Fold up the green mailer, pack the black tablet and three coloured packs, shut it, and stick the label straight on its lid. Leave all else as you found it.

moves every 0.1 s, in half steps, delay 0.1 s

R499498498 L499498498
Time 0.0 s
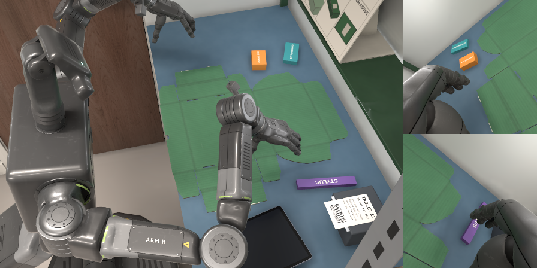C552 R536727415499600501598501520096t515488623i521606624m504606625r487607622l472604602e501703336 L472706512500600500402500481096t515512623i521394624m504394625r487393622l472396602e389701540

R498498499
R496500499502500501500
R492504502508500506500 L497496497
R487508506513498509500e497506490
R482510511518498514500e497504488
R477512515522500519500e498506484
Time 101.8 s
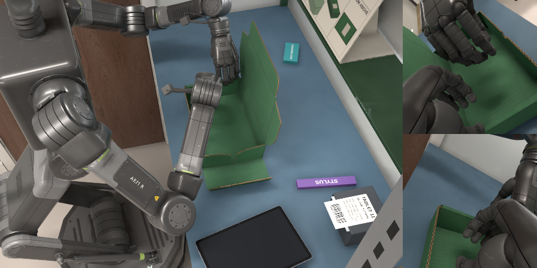C552 R492732465493597521508479597030t515524624i521569626m504569625r487570621l473572609e471725368 L506732491500600501484499599030t515476624i521431625m504430625r488430621l473428609e438711539

R533498395508488498500e470474413 L492552419
R533500393508488498500e466472420 L494572450
R533500393507488496500e465470427 L496576478
R535500393505488496500e470466436 L496568495
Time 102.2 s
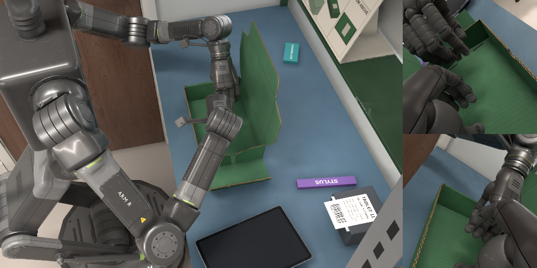C552 R500732444493596527500473596045t514517624i521577626m504577625r487578621l473579609e465719349 L505741474499600501485499599030t515476624i521431625m504430625r488430621l473428609e439717530

R537500392505488496500 L496556499
R537498392507488496500 L498542499
R537500392507488496500 L496536499
R535500393505486496500 L498520499
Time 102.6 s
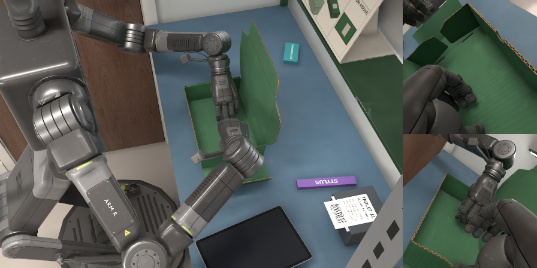C552 R508732422493595531491468594045t514517624i521577626m504577625r487578621l473579609e459713337 L504754473499600501485499599030t515476624i521431625m504430625r488430621l473428609e436720529

R533508400505488496500 L497512503
R526540429504492499500 L497512503
R519570462500496500500t501504500i500496500m500497500r500497500l500496500 Li500500501
R509576493t501506500i500494500m500495500r500495500l500494500 Lt500499500
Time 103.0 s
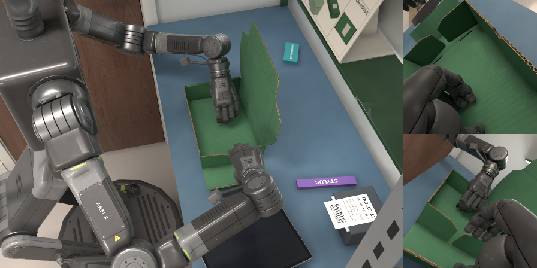C552 R515735402493593536483464592045t514517624i521577626m504577625r487578621l473579609e456709333 L504755472500600501485499599030t515477624i521431625m504431625r488430621l473428609e436721528

R503564512i500494500m500495500 Li500499501
R500554521t500501500i500498500m500499500r500496500 Lt500498500
R498548521t500506499i500496499m500498499
R498530515t500501500i500498500m500499500 Lt500497500i500498501
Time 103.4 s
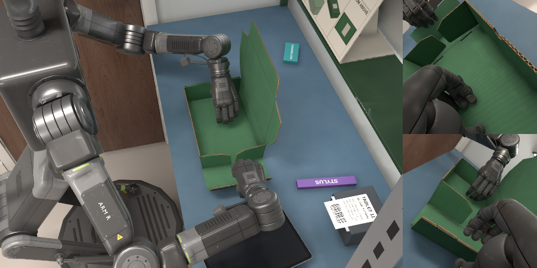C552 R516749402493593535483464592035t515522624i521571626m504572625r487572621l473574609e456714336 L504755472500600500485500599030t515477624i521432625m504431625r488430621l473428609e436721528

Rt500506499i500496499m500498500
Rt500499500i500501500
Rt500500501i500498500m500498500r500498500l500497500 Lt500497500i501497500
Rt500502501i500497501m500495500r500495500l500494500
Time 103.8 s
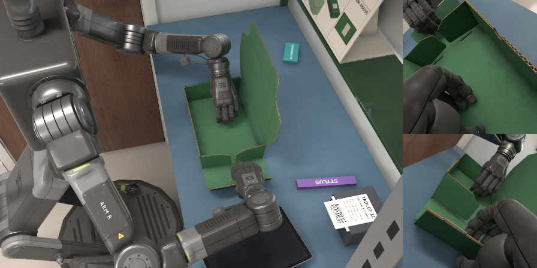C552 R515753404493594535483465592029t515526624i521569625m504571625r487571621l473573609e455716338 L504754472500600500485500599030t515477625i521432626m504431625r488430621l473428609e436721528

hold
Rt500505500i500495500m500495500r500495500l500495500
Rt499505500i500493500m500495500r500495500l500495500
Rt499505500i500493500m500495500r500495500
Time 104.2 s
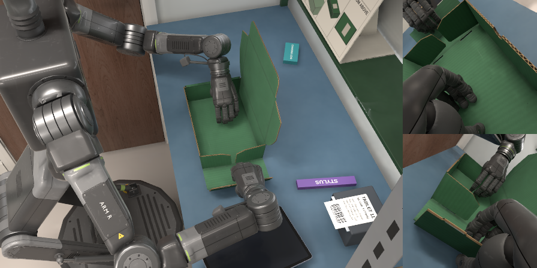C552 R515753404493594534483465592020t515529625i521563626m504565625r487565621l473567609e455716338 L504755472500600501484499599030t515476625i521431625m504431625r488430621l473428609e436721528

Rt500505500i500493500m500495500r500495500l500496500
Rt500505500i500493500m500495500r500495500l500496500
Rt500505500i500493500m500495500r500495500l500496500 Lt499497499
Rt500505500m500495500r500495500l500496500 Li500498501
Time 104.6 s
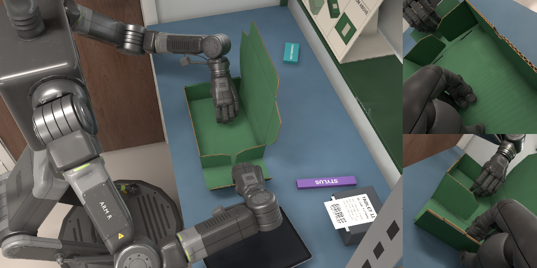C552 R515753404493594534483465592006t515535625i521555626m504558625r487558621l473561609e455716338 L504755472500600501484499599030t515476625i521431625m504431625r488430621l473428609e436721528

Rt500505500i500496499m500495500r500495500l500496500
Rt500500499m500495500r500495500l500496500
Rt500505498i500494498m500500499r500492500l500493500 Li500497501
Rt501511496i500491497m500500499l500492500 Lt500499500
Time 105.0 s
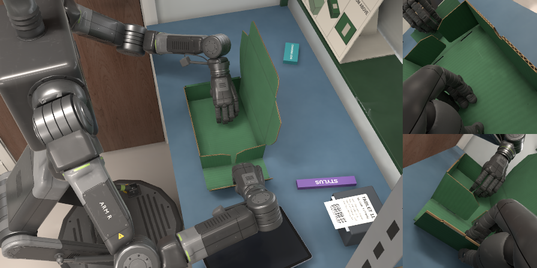C552 R515753404493594535483465592001t515537625i521553626m504553626r487553622l472557609e455716338 L504755472500600500485500599028t515474624i521432625m504431625r488430621l473428609e436721528

Rt502518494i499489496m500499498r501498499
Rt502519493m500498499r501496498 Lt500500501
R499496502498500501500 Li500496501
R497478511489500499500r501497498 Lt501501500
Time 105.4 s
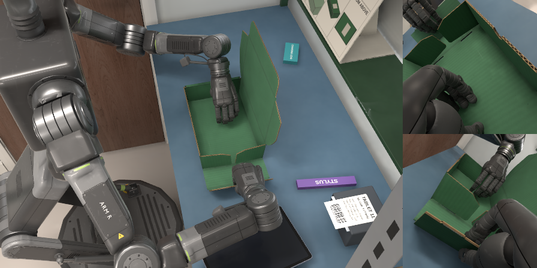C552 R515753404493594534483465592000t515538624i521551626m504552624r487550622l472549609e455716338 L504755472500600500485500599027t514474624i521432625m504431625r488430621l473428609e436721528

R496458524478500496500t502517494r501496498
R494442539467500493500 Lt501502500
R492438552461500494500 Li499495501
R489442565459500495500
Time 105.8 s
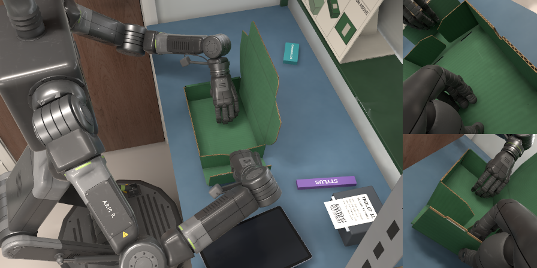C552 R515745408496598518481482596000t515537625i521550626m504552624r487550622l472550610e459712337 L504755472500600500485500599028t515475624i521432625m504431625r488430621l473428609e436721528

R487454572459502493500 Lt501502501
R484466579461502492500i500492497l502497499 Li500494501
R485478581461502492500
R484492585461500494500i500494498r501497499 Lt502503501
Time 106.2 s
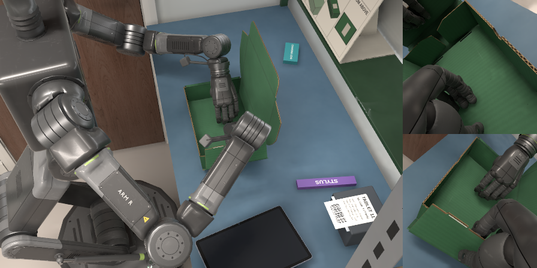C552 R512736420501599488481512598000t515536625i521549625m504551624r487550622l472552610e472709345 L504755472500600500485500599028t514474624i521432625m504431625r488430621l473428609e436721528

R485504581463500494500t502515496i499496499r501498499l501497499 Li500494501
R490508553476500496500t500505499i499499500r500499500l500499500 Lt502504501
R494508522t499500500i499500500m500501500r500501500l500501500 Li500494501
Rt500501499i500501500m500502500r500502500l500502500 Lt502505501
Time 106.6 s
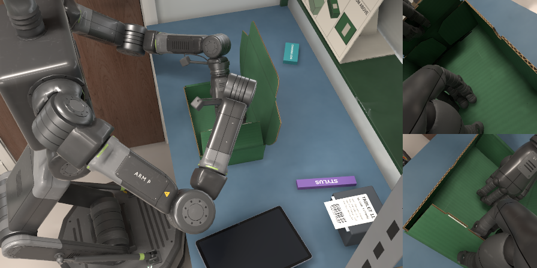C552 R510735432505594466482534592003t514533626i521550625m504551624r487549622l472552610e484708362 L504755472500600500485500599027t515473624i521431625m504431625r488430621l473428609e436721528

Rt500501499i500502500m500503500r500503500l500502500 Lt502506501
Rt500501499i501505501m500503500r500503500l500503500
Rt501499499i501509500m500506501r500507500l500507500
Rt501495498i500517498m500512501r500513500l501512500 Lt502506501
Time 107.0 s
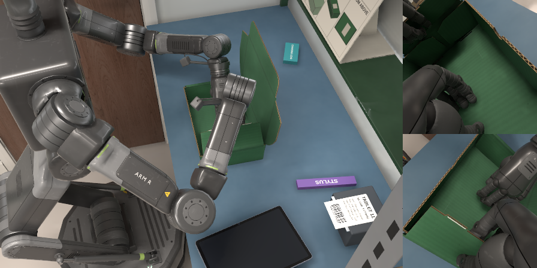C552 R510735432505594467482533593009t514529626i521551626m504555624r487553622l472555610e484708363 L504755472500600500485500599028t515474624i521431625m504431625r488430621l473428609e436721528

Rt501493498i500520497m500511501l500511500
R501500502500500500500i500512500m500508501r500509500l501506499 Lt502507501
Rt501497499i500503501r500505500l500506499
Ri500498501 Li501494501
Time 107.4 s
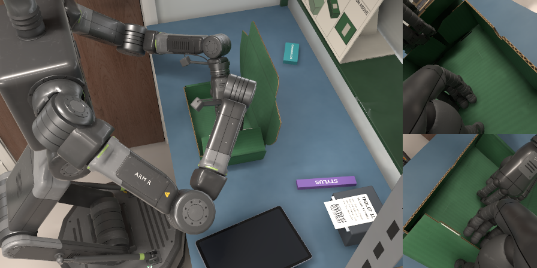C552 R510736432505594467482533593032t515521624i521570625m504567625r487566622l473567610e484709362 L504755472500600500485500599028t515474624i521431625m504431625r488430621l473428609e436721528

Rt500501500l499503500 Lt502507500
Rt500502501 Lt502508500
Rt500503501
Rt500504500 Lt500502500i500497500
